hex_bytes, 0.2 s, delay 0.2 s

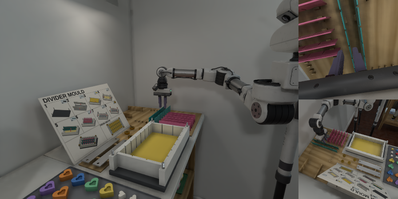R 82 303 1045, 1 100 0, -91 0 42, 22. Base. Camera 397, -1 24 97, 100 3 0

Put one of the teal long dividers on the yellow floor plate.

7B681884A800800800CC6800800800
